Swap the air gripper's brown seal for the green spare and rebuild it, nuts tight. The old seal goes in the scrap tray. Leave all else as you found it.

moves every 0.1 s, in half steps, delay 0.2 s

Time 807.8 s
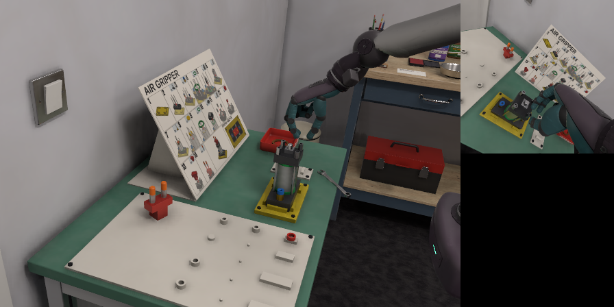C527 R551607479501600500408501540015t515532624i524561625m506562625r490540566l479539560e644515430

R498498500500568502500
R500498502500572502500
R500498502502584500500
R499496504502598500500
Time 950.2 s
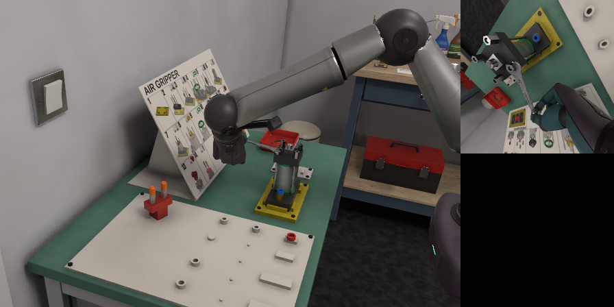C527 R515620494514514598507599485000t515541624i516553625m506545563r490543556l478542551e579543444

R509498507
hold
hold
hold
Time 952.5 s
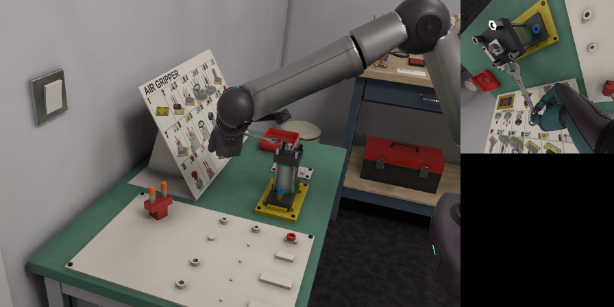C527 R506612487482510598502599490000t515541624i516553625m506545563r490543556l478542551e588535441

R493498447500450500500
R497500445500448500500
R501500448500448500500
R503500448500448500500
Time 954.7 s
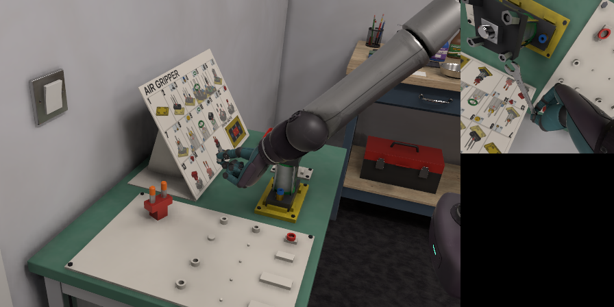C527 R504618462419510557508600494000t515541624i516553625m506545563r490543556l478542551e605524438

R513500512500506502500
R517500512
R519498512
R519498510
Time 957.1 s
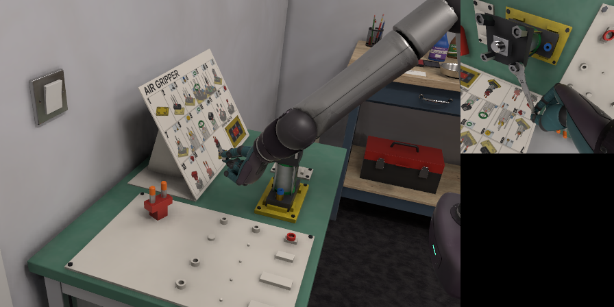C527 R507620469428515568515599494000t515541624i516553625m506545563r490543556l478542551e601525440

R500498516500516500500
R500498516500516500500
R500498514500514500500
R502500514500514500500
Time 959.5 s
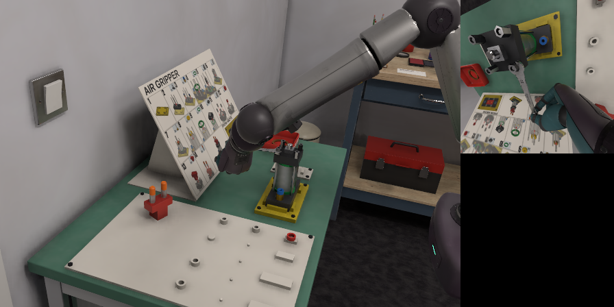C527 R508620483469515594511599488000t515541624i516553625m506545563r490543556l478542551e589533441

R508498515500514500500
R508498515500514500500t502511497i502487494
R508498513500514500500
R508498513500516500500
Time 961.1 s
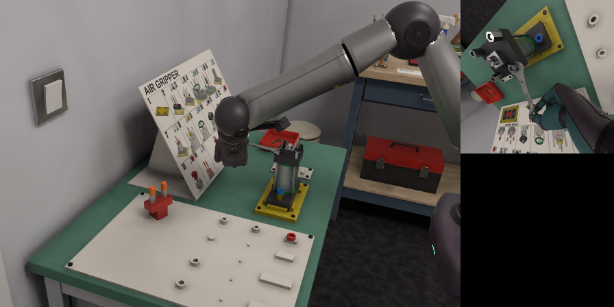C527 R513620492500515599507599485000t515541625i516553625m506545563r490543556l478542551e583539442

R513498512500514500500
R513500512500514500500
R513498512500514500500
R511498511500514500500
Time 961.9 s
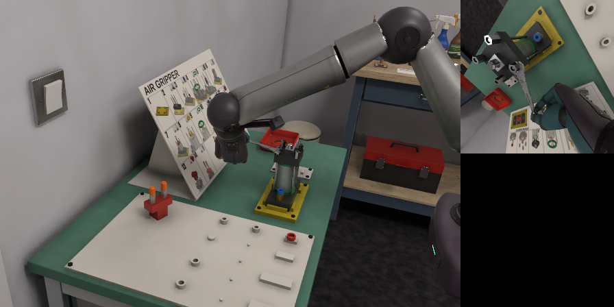C527 R517620495515515598505599484000t515541625i516553625m506545563r490543556l478542551e581541444

hold
hold
hold
hold
hold
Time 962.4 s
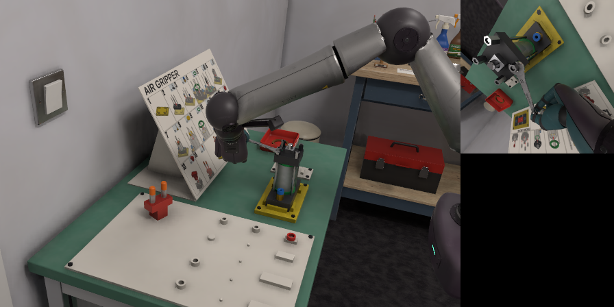C527 R517620495516515598505599484000t515541625i516553625m506545563r490543556l478542551e581542444

R499500494500492502500
R493500489500486502500
R487496488500484502500
R483490492501484504500t503511496
R482478500503490506500
R481466504505492511500
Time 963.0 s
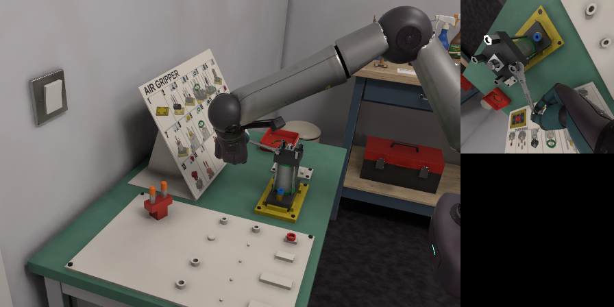C527 R515620494510515598505599484000t515541625i516553625m506545563r490543556l478542551e582540443

R483460504507494511500
R484460498507490511500
R484470486503478508500
R481482473501466504500t499511496
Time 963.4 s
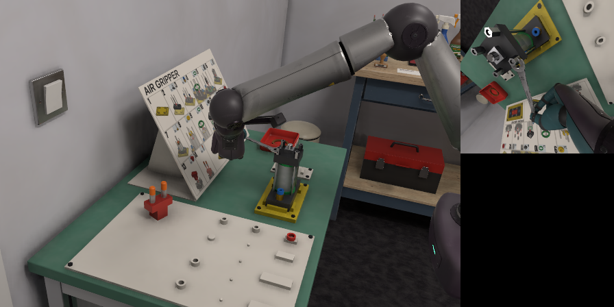C527 R512615494505512599500599488000t517541624i516553625m506545563r490543556l478542551e583538442

R481490463500458502500
R481494457500454500500
R484496454500450500500
R488498450500448500500
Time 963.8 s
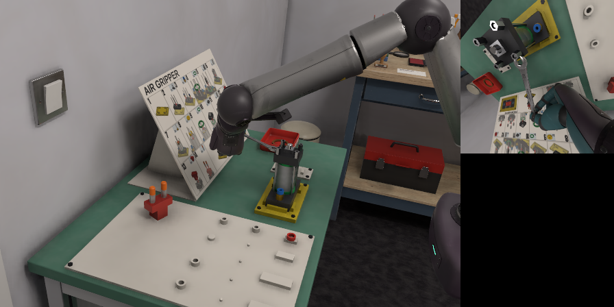C527 R508612490487511599500599489000t516541624i516553625m506545563r490543556l478542551e588534441

R491498448500450502500
R495498447500450500500
R497500447498450500500
R501500446498448500500
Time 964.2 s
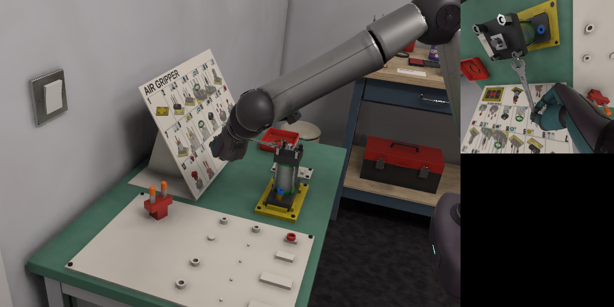C527 R504612482460511591503599489000t516541624i516553625m506545563r490543556l478542551e595529439

R503500448500448500500
R507500448500450500500
R511500449500450500500
R512500451500452500500
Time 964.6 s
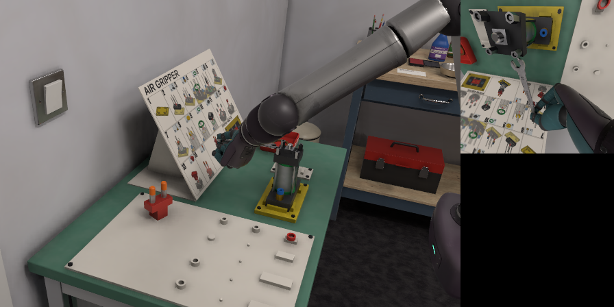C527 R503612472437511577506599490000t516541624i516553625m506545563r490543556l478542551e602525439

R516504456500456500500t498511496
R515510464500464500500
R511522475498476500500
R506532487
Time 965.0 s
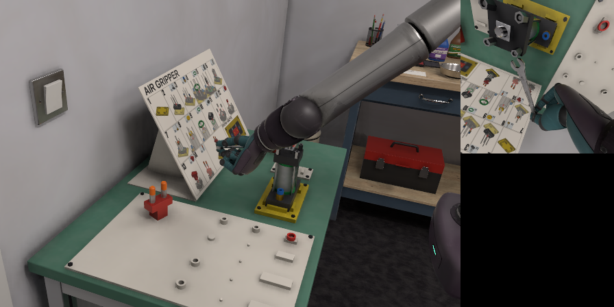C527 R504613464419511558508599492000t516541624i516553625m506545563r490543556l478542551e608522438

R502528496
R502518498500498500500
hold
hold
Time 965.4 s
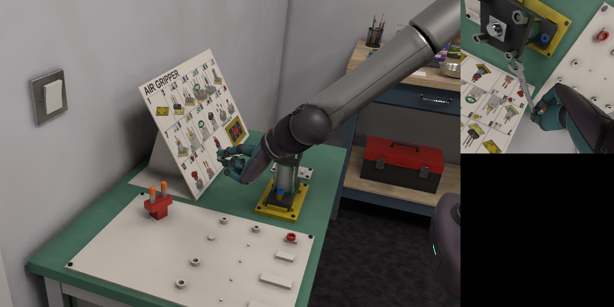C527 R504617461415511552508599492000t516541624i516553625m506545563r490543556l478542551e607523438

hold
hold
hold
R504498502504504499500
R503500504510506499500
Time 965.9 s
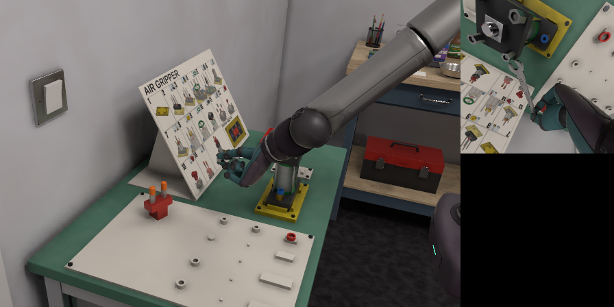C527 R504618461415511551508599493000t516541624i516553625m506545563r490543556l478542551e607523438

R505500507512506498500
R509500507510506499500
R513498510
R517498510
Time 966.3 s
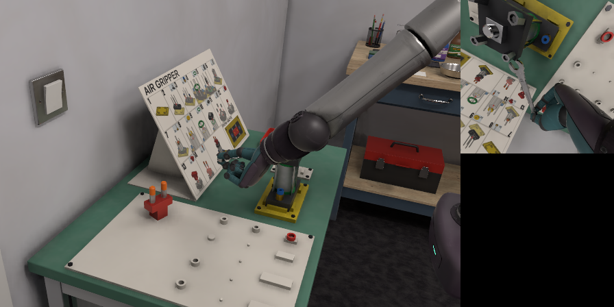C527 R504618462417509554509600498000t516541624i516553625m506545563r490543556l478542551e605523437

R519498510
R519498510
hold
R509500505
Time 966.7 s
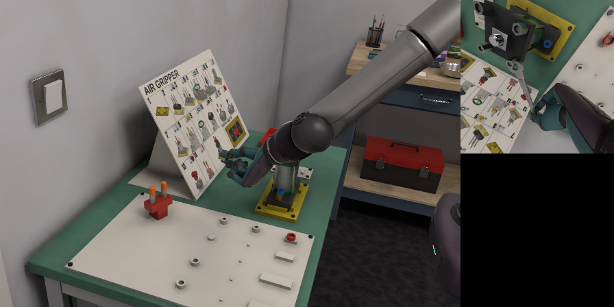C527 R507618463417508555509600499000t515541624i516553625m506545563r490543556l478542551e607523437

hold
hold
hold
hold
hold
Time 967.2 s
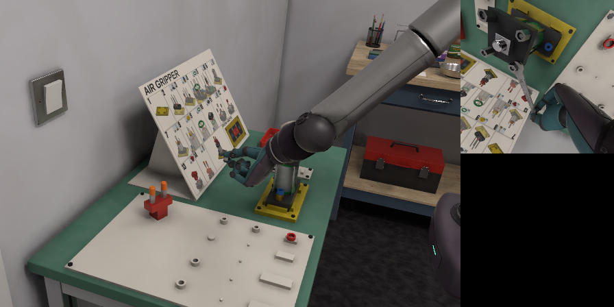C527 R508618464417508555509600499000t515541624i516553625m506545563r490543556l478542551e607522437

R502500502500502498500
R501502504501504494500
R499506506501506490500
R499508508504508488500
R499510510504510488500
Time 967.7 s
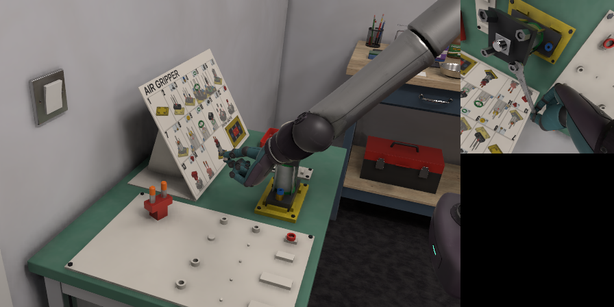C527 R507618464418510557511599499000t515541624i516553625m506545563r490543556l478542551e606523437

R499508510503512490500
R501506510503512494500
R500502512500514498500
R500500512500514500500
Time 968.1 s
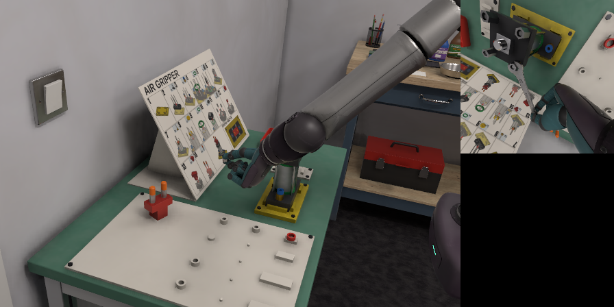C527 R507620466422513562517599500000t515541624i516553625m506545563r490543556l478542551e603524438

R498498514500514500500
R498498516500514500500
R500498516500514500500
R500500516500514500500
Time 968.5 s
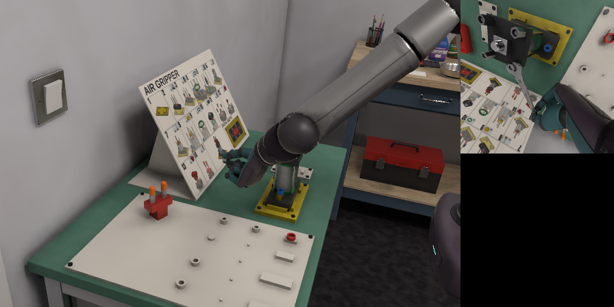C527 R507620468427513567517599499000t515541624i516553625m506545563r490543556l478542551e601526438

R500498516500516500500
R500498516500516500500
R500498518500516500500
R502498516500514500500
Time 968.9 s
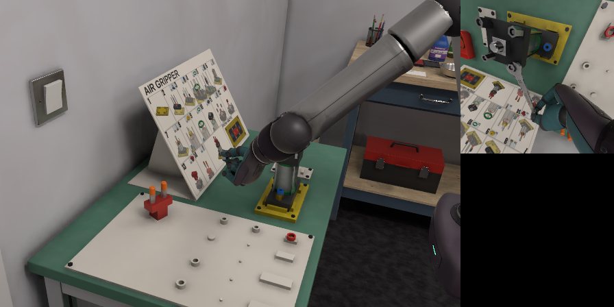C527 R506620470433514573517599497000t515541624i516553625m506545563r490543556l478542551e599527438

R502498516500514500500
R502498516500514500500
R502498516500514500500
R502498518500516500500
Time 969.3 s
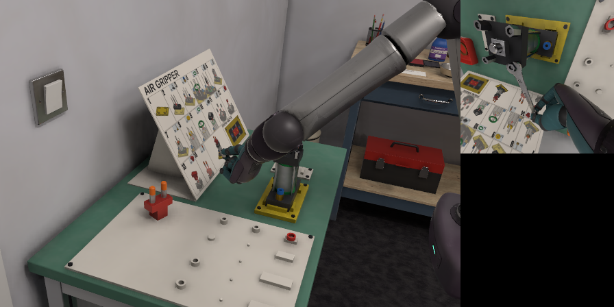C527 R506620473439514578517599496000t515541624i516553625m506545563r490543556l478542551e597528438

R502498518500516500500
R504498517500516500500
R504498517500514500500
R504500517500514500500
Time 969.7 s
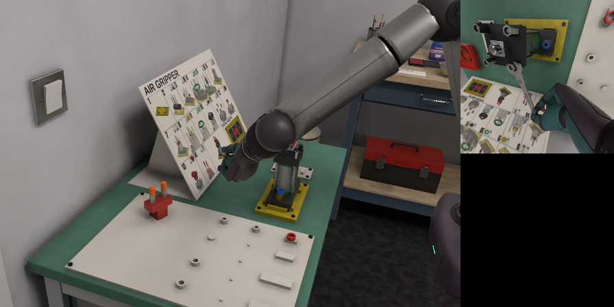C527 R506620475446514583516599494000t515541624i516553625m506545563r490543556l478542551e595529439

R504498517500514500500
R504498517500516500500
R504498517500516500500
R506498517502514500500
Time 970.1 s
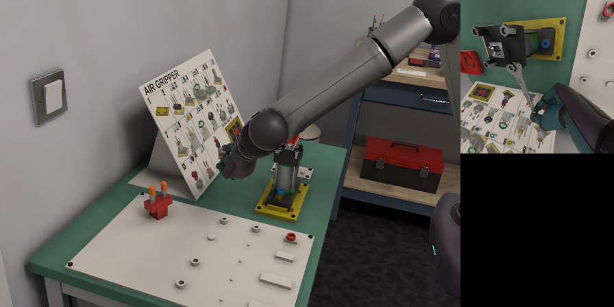C527 R507620477452514587516599493000t515541624i516553625m506545563r490543556l478542551e593531439

R506500517500514500500
R506498517500514500500
R506498517500516500500
R506498517500516500500
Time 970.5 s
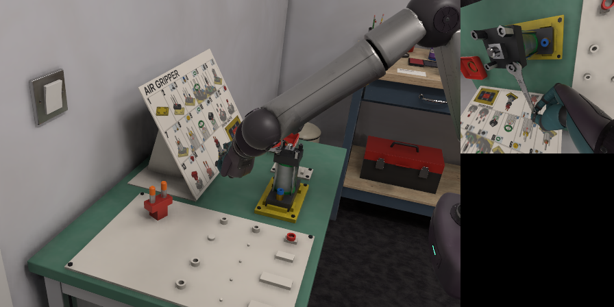C527 R507620480459513590515599492000t515541624i516553625m506545563r490543556l478542551e591532439

R506498517500516500500
R508498517500514500500
R508498517500514500500
R508498517500514500500
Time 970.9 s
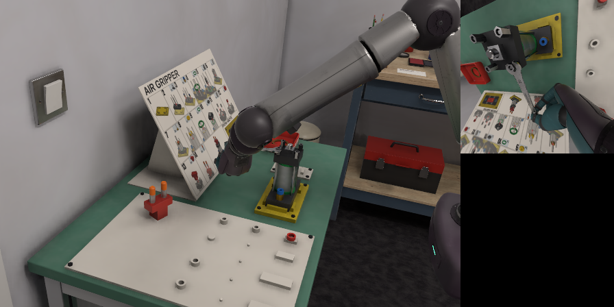C527 R508620482467513593514599491000t515541624i516553625m506545563r490543556l478542551e589534439

R510498517500516500500
R510498517500516500500
R510498517500516500500
R510498517500514500500
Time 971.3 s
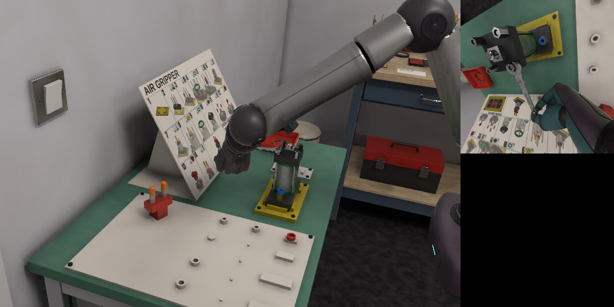C527 R509620484474513596513599490000t515541624i516554625m506545563r490543556l478542551e587535440

R510498517500514500500
R510498517500514500500
R510500517500516500500
R510498517500516498500
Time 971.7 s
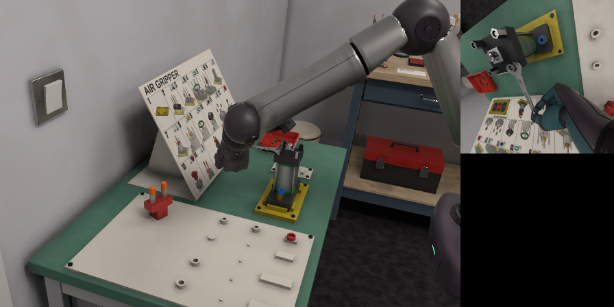C527 R510620486482513597512599489000t515541624i516553625m506545563r490543556l478542551e585536440

R510500515500516498500i502488495
R510498515500514500500
R510498515500514500500
R512498516500514500500
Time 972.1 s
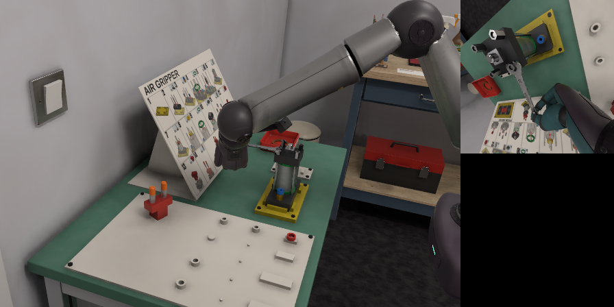C527 R511620488490513599512599488000t515541624i516554625m506545563r490543556l478542551e584538441

R512498516500516500500
R512498516500516500500
R512498516500516500500
R512498516500514500500
